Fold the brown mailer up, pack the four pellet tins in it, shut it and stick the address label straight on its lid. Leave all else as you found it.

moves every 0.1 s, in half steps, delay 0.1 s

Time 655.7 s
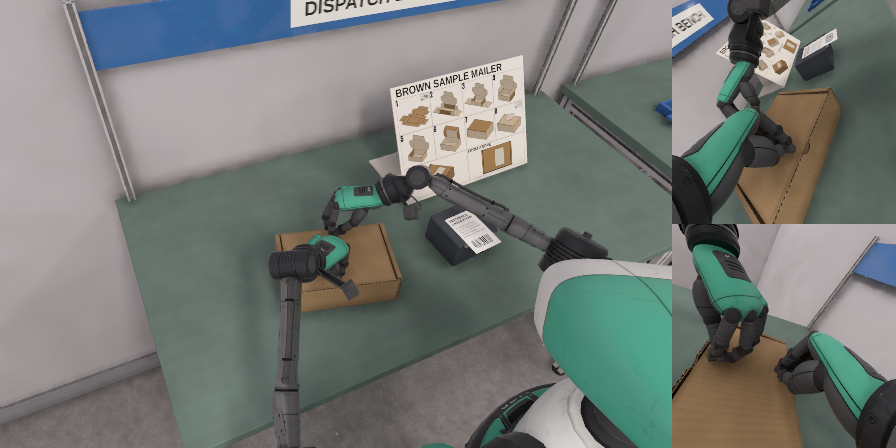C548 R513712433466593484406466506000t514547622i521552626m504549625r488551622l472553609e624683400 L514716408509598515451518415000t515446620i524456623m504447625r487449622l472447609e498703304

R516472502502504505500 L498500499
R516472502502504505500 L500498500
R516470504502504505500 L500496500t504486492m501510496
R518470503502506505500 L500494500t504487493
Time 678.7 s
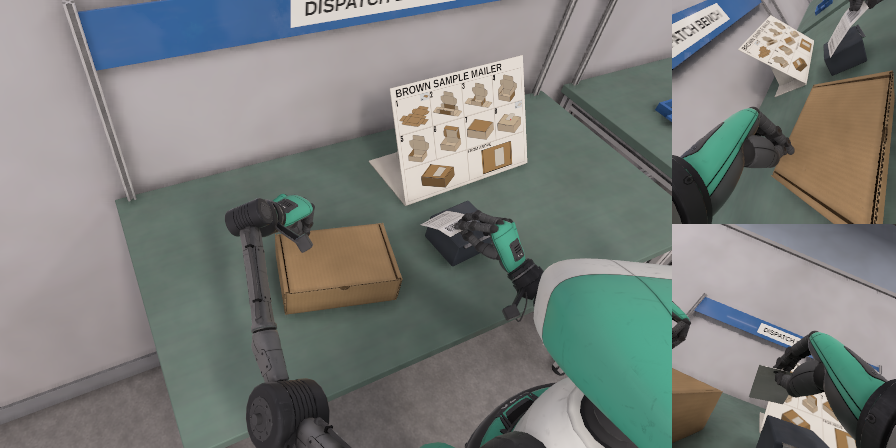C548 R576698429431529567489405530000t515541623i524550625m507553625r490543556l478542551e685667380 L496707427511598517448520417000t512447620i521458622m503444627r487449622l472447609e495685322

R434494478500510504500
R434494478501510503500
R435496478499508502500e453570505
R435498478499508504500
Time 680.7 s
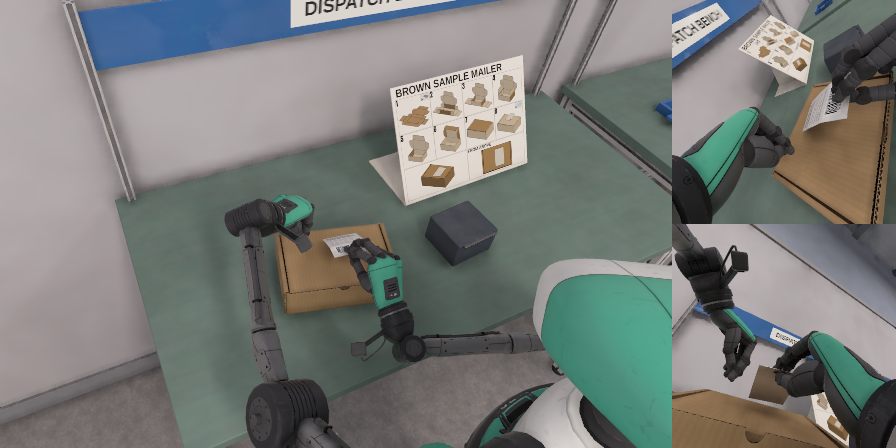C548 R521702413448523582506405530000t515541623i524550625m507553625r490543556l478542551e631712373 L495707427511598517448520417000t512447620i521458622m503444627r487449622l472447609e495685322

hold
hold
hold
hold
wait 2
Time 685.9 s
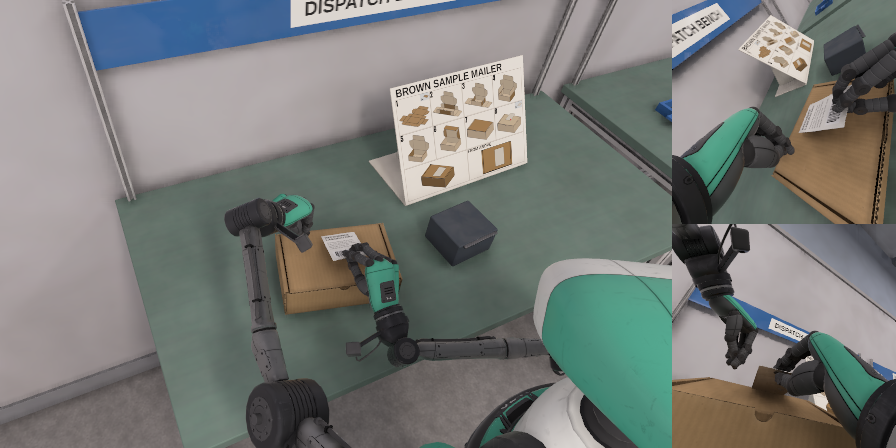C548 R521708414450528582508408537000t515541624i524550625m507553626r490543556l478542551e629714370 L496707427511598517448520417000t512447620i521458622m503444627r487449622l472447609e495684322

R501508498490500498500
R501508496490500498500
R501508496490500498500
R501506496490500498500
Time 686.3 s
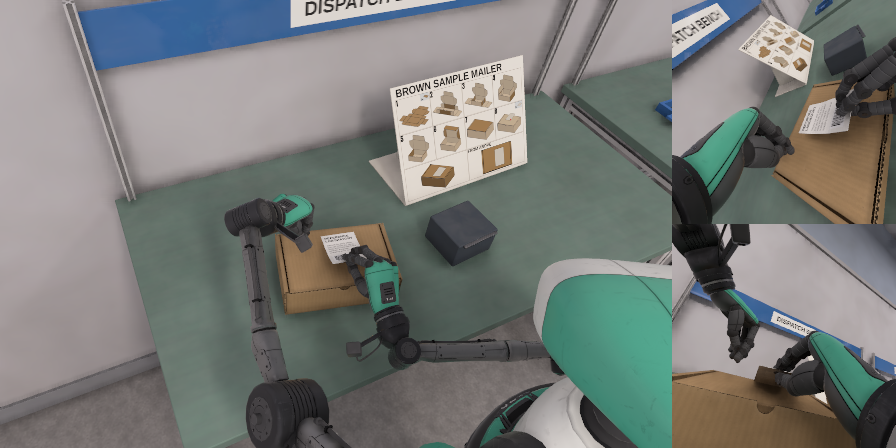C548 R521710414450535580507410544000t515541624i524550625m507553626r490543556l478542551e629715369 L496707427511598517448520417000t512447620i521458622m503444627r487449622l472447609e495684322

R501504498
R500502500
hold
hold
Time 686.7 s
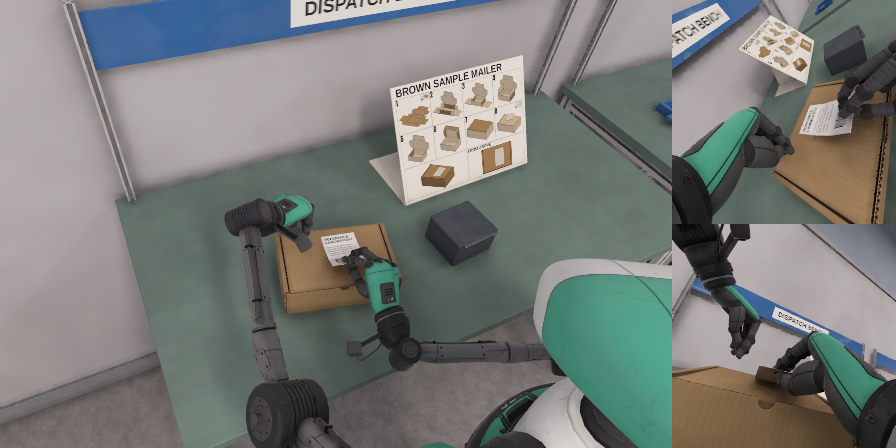C548 R521711413451537579507411546000t515541624i524550625m507553626r490543556l478542551e629715369 L496707427511598517448520417000t512447620i521458622m503444627r487449622l472447609e495684322

hold
hold
hold
hold
hold
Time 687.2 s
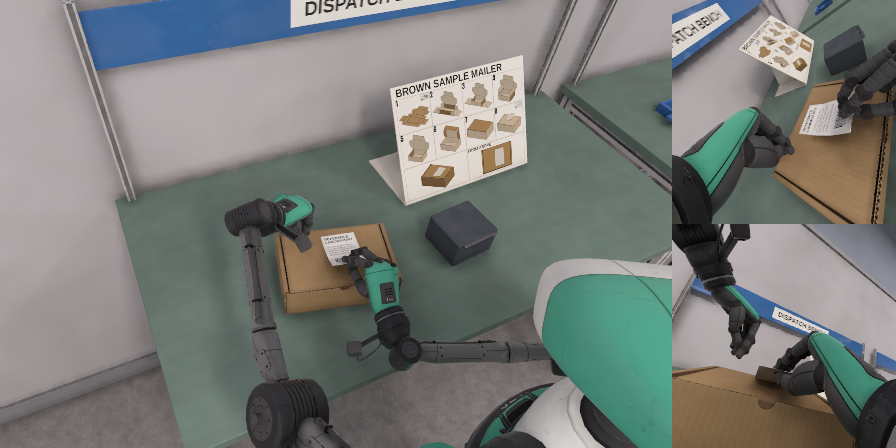C548 R521711413451537579507411546000t515541624i524550625m507553626r490543556l478542551e629715369 L496707427511598517448520417000t512447620i521458622m503444627r487449622l472447609e495684322

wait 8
R500498500500502500500
R501498498500506500500
R499500497500508500500
R499502497500508500500
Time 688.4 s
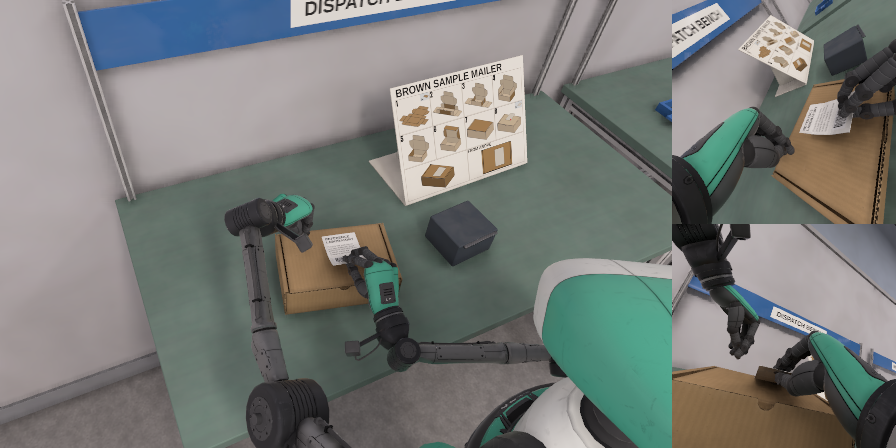C548 R521711413453537580508411546000t515541624i524550625m507553626r490543556l478542551e628715368 L496707427511598517448520417000t512447620i521458622m503444627r487449622l472447609e495684322

hold
hold
hold
hold
hold
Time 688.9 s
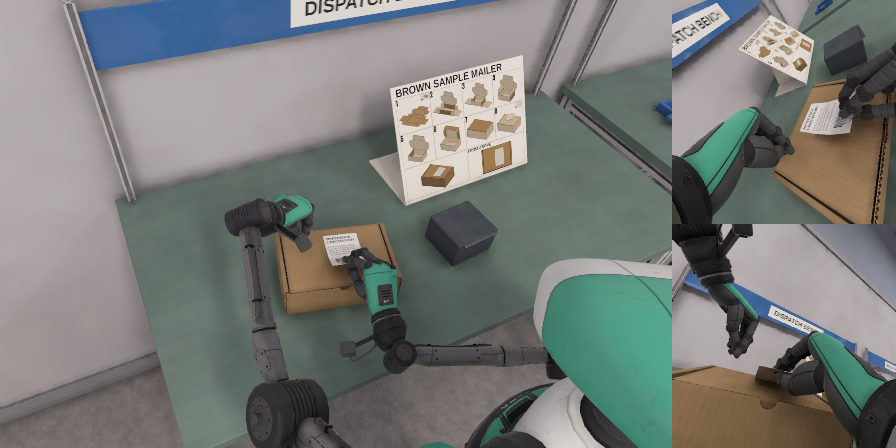C548 R521711413455537581509411545000t515541624i524550625m507553626r490543556l478542551e627716367 L496707427511598517448520417000t512447620i521458622m503444627r487449622l472447609e495684322

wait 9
Ri497492496m499493496
hold
hold
hold
hold
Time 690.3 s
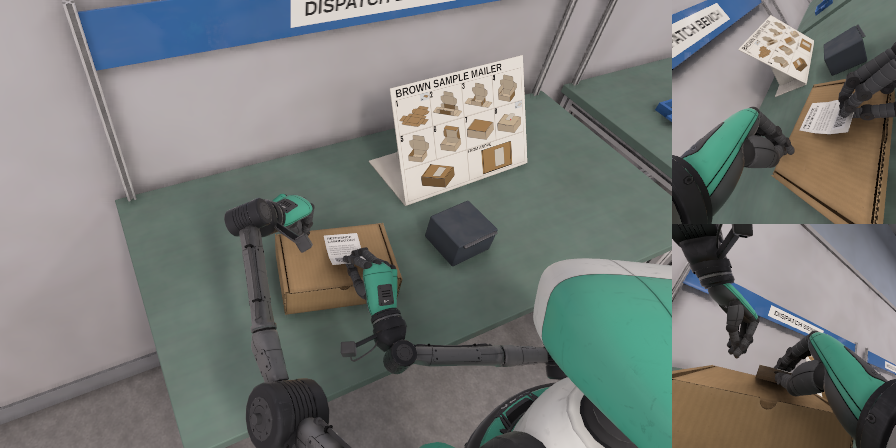C548 R521711413455537581509411545000t515541624i523551625m506553625r490543556l478542551e627716367 L496707427511598517448520417000t512447620i521458622m503444627r487449622l472447609e495684322

hold
hold
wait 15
L517500507496494500500
Rt502514495m499494497 L532500513492486503500
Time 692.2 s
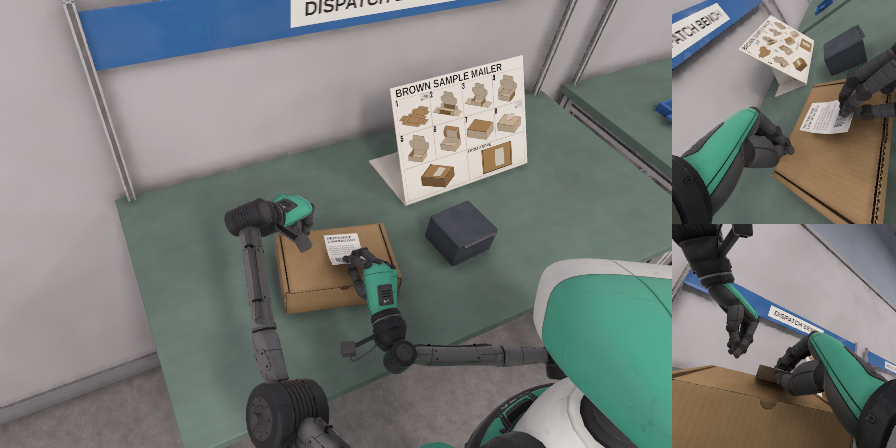C548 R521711413455537581509411545000t515541624i523551625m506553625r490543556l478542551e627716367 L496707427511598517448520417000t512447620i521458622m503444627r487449622l472447609e496685322

L542498519491482505500
L542498519491482505500
L540498518490482504500
L541500516490480504500
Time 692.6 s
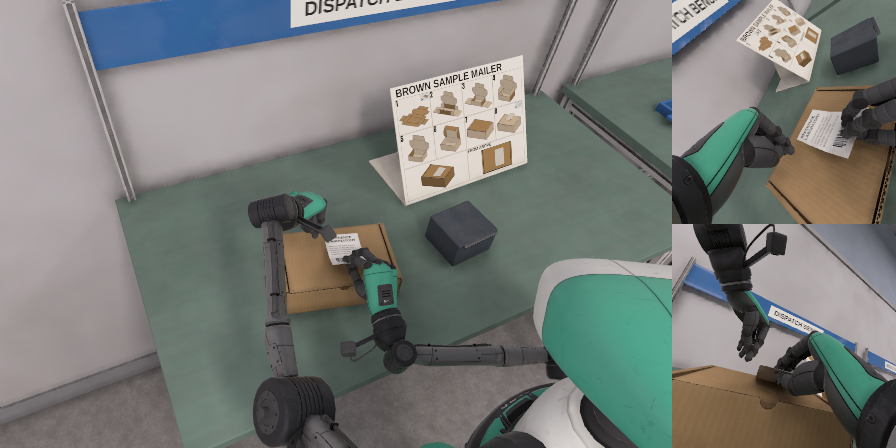C548 R521711413455537581509411545000t514541624i523551625m506553625r490543556l478542551e627716367 L504707430507599511458513410000t512447620i521458622m503444627r487449622l472447609e499684325

L543504517490480504500
L545508516490482504500
L543510515488482504500
L542512515490482504500
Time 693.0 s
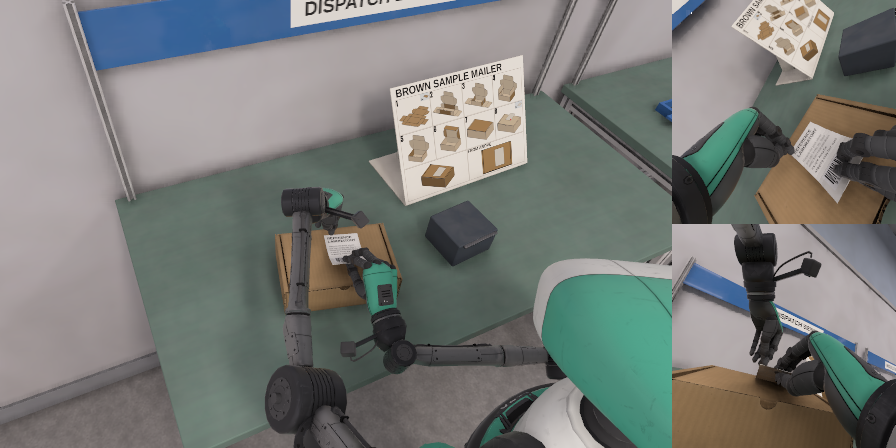C548 R521711413455537581509411545000t514541624i523551625m506553625r490543556l478542551e627716367 L512709433503600504470504405000t512447620i521458622m503444627r487449622l472447609e504683329

L528514511494488504500
L515516506
L506516502
L502516501
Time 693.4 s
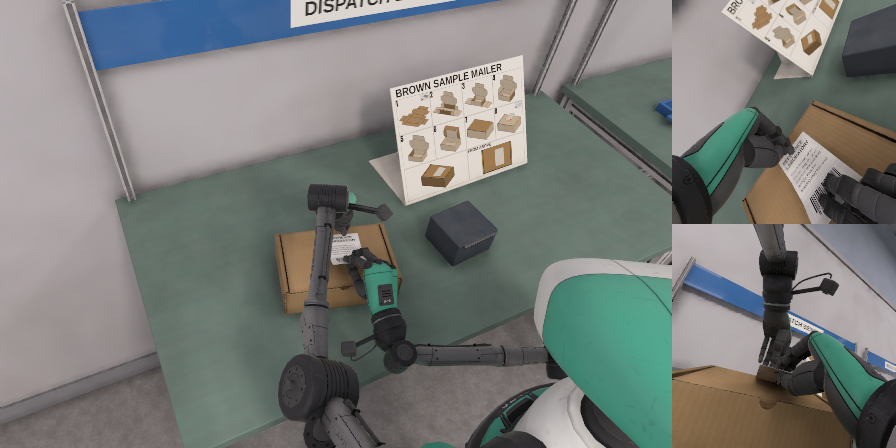C548 R521711413455537581509411546000t514541624i523551625m506553625r490543556l478542551e627716367 L517712435500600500477500403000t512447620i521458622m503444627r487449622l472447609e506683331

L500510500
hold
hold
hold
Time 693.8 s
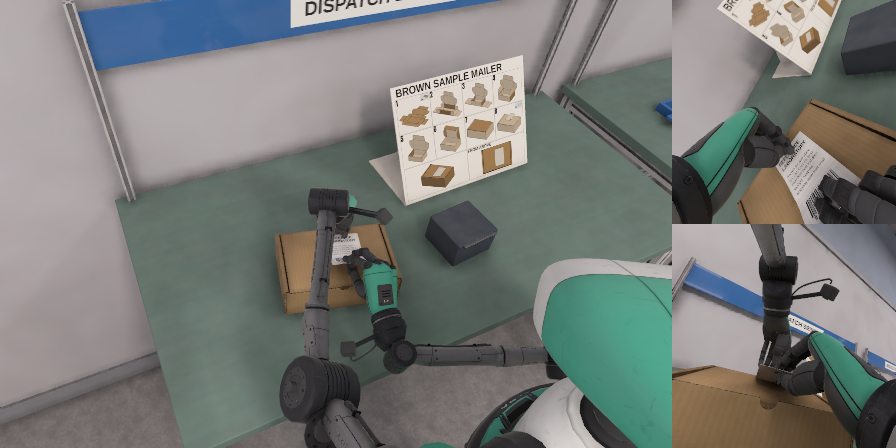C548 R521711413455537581509411545000t514541624i523551625m506553625r490543556l478542551e627716367 L518713435500600500477500403000t512447620i521458622m503444627r487449622l472447609e507684330

hold
L500502500
L500506500
L501506498
L501506498m501513494
hold
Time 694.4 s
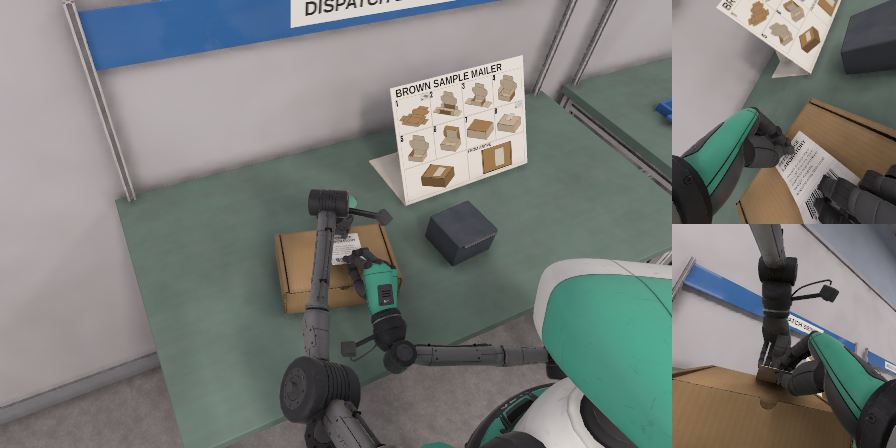C548 R521711413455537581509411545000t514541624i523550625m506553625r490543556l478542551e627716367 L518714435500600500477500403000t512447621i521458622m503444627r487449622l472447609e507684330

L500506500498500499500
hold
L498508499t506485492
hold
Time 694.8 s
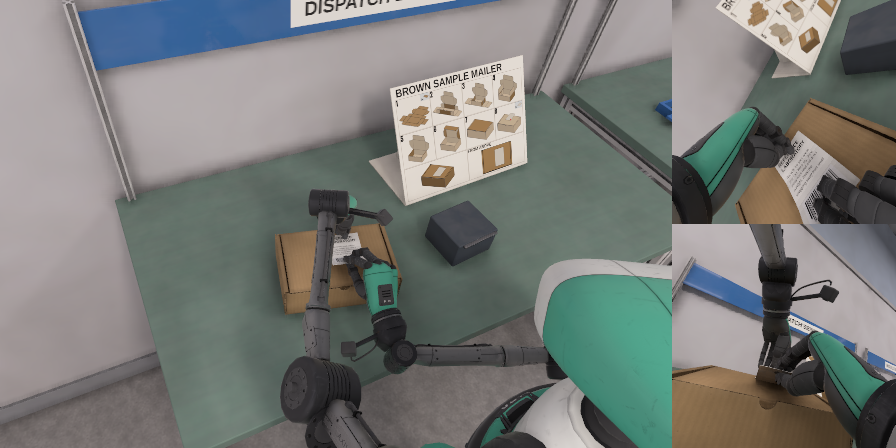C548 R522711413455537581509411545000t514541624i523550625m506553625r490543556l478542551e627716367 L518714435501600500477500403000t512447621i521458622m503445627r487449622l472447609e507684330

Lt506484492
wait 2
Lt506485492
Li499505497
hold
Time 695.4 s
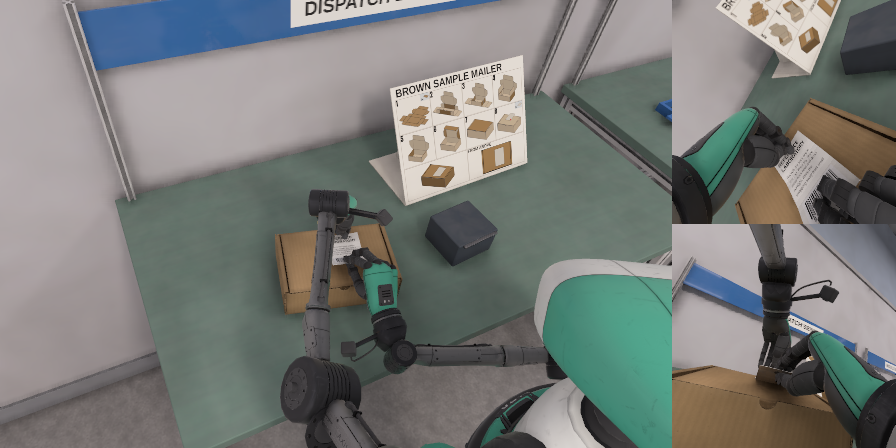C548 R522711413455537581509411545000t514541624i523550625m506553625r490543556l478542551e627716367 L518714435501600500477500403000t512447621i521458622m503445627r487449622l472447609e507684330

Li499506497
Lt505483491i498506497
R500498500t501508497i499495498m500496498
R500496500t500501500i500499500m500499500 Lt504485492i497505497
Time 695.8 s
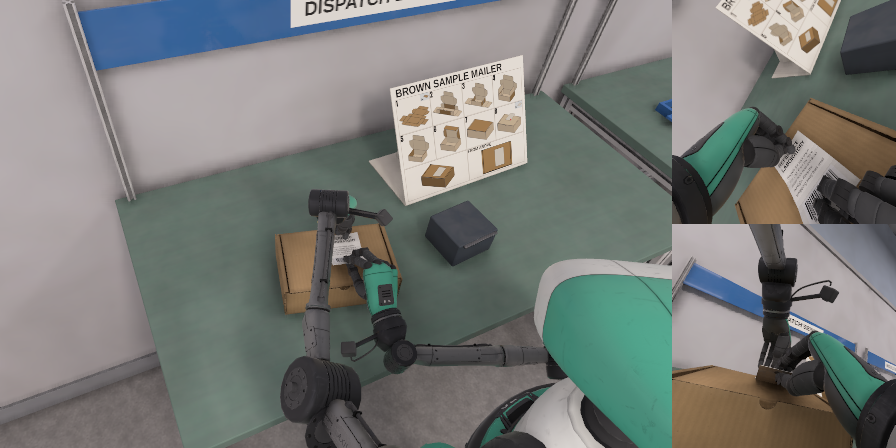C548 R522711413455537581509411545000t514541624i523550625m506553626r490543556l478542551e627716367 L518714435501600500477500403000t512446620i520457622m502446626r487449622l472447609e507684330

R500494500t500499500i500501500m500501500 Li500508496
R499494497t500498500i500502500m500502500
R501496492t500498500i500503500m500503500
R503496482t500498500i500504500m500503500e502500501 Li501506497
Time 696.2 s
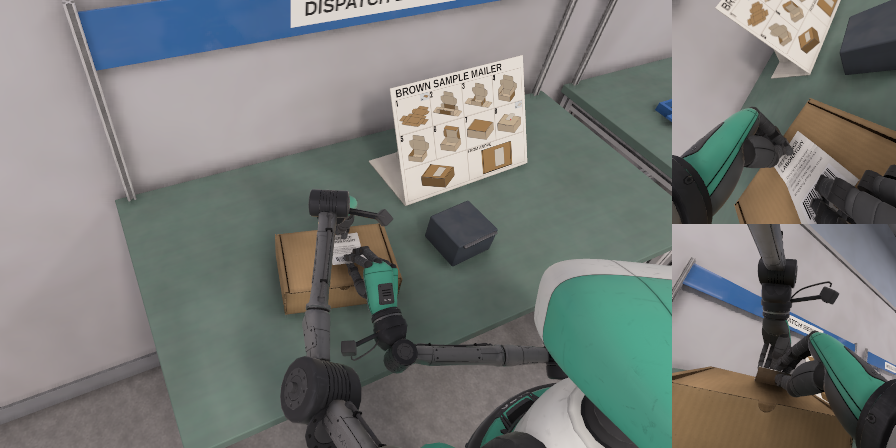C548 R522710413455537581509411545001t513537625i523552625m506555626r490543556l478542551e627716367 L518714435501600500477500403000t511446620i519458621m502446626r487449622l472447609e507684330

R505496472t501495499i500507500m500506500r500498502l500499501
R506494470t502495499r500499504l501498505
R506500470498500499500m500503500
R508502469496500499500t501497500i501502500r500499502l500499503
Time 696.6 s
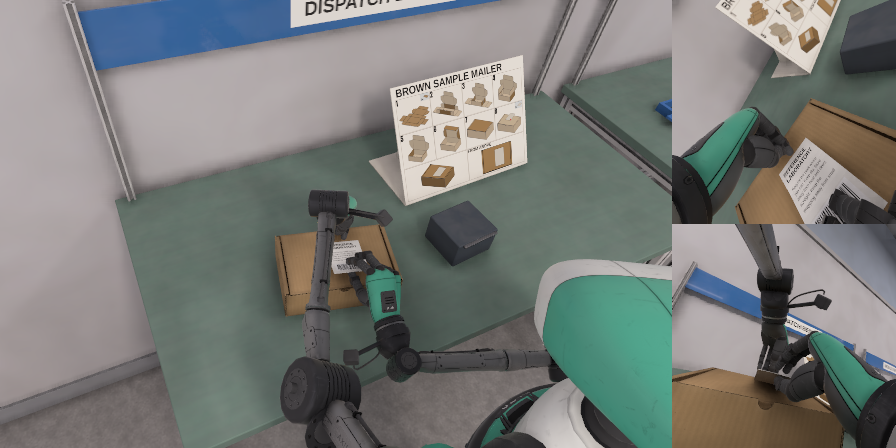C548 R523709407455537581509412546012t515532624i523559625m506560626r490541560l479540555e627716366 L518714435501600500477500403000t511446620i519458621m502446626r487449622l472447609e507684330

R512506464496500499500t501502500i501500500m501498499r500499506l500499505
R513506462496500499500t501508498i500497499m500496498r500499504l500500503
R511514468494500498500t501513497i499495498m500494497r500501500l501501499
R508524480494500500500t501515495i499493498m500493497r500500497l501501497
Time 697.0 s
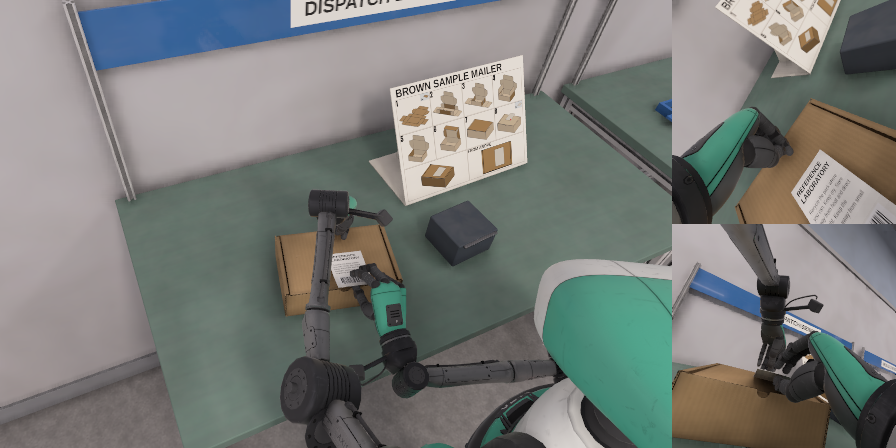C548 R525711399455540580508413549003t516538622i523557624m506557624r490541564l479540558e629718362 L518714435501600500477500403000t511446620i519459621m502446626r487449622l472447609e507684330

R508532490494500500500t500508498i500496499m500496499r500500497
R507536492492500499500t500503500i500499500m500499500r500500497l500500498e507500494
R506534496493500497500i500498500m500499500l500500498
R504532501493500497500t500504499m500497499r500500497l500500498
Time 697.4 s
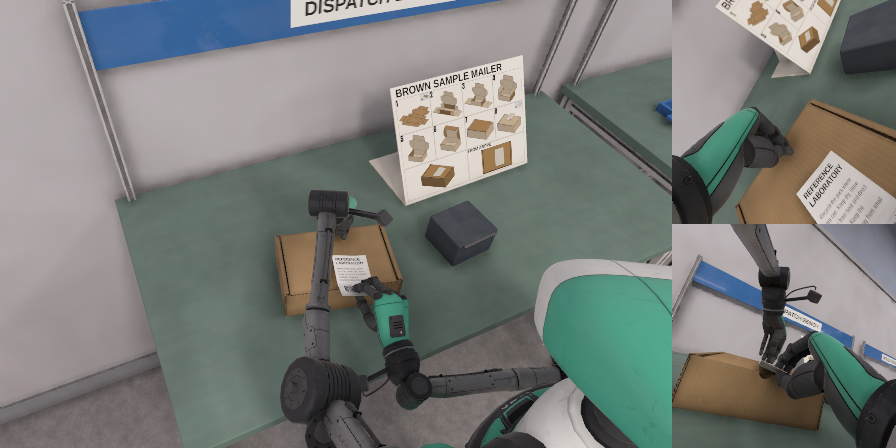C548 R527718397455544578508415553000t516541623i523555624m506557624r490541560l479540554e631718361 L518714435501600500477500403000t511446620i519459621m502446626r487449622l472447609e507684330

R503534508493500497500t500506498i499497500m499494498r500501497l500501498
R504540510491500496500t501508497i499496499l500501498
R503542514491500496500t501506498i499497499m499489497
R500540517t500499500i500498499m499490497r499501500 L499508504
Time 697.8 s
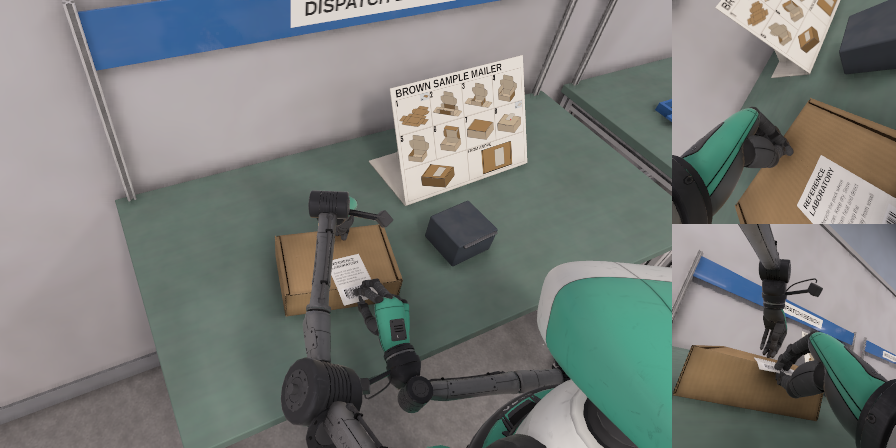C548 R527720397455545577508416554003t515543622i524557625m507566627r490542557l479541552e632719360 L518714434501600500477500403000t511446620i519458621m502446626r487449622l472447609e507684330

R499540519r499500502l500500502 L498510506
R497540523m498487497r500500503l500499502
Ri499496499l500499503
Rr500500502
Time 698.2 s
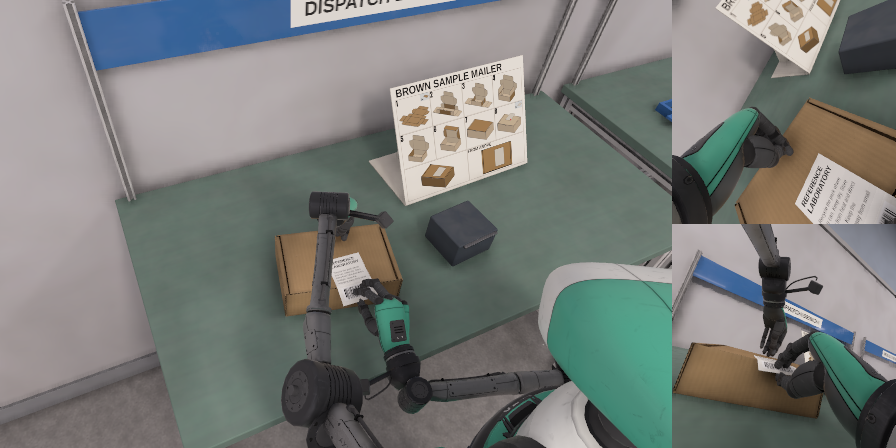C548 R528721397455545577508416554008t515541623i525559626m509570627r490542559l478540554e632719360 L518714434500600500477501403000t511446620i519458621m502446626r487449622l472447609e507684330

hold
L497510507
hold
R496532520
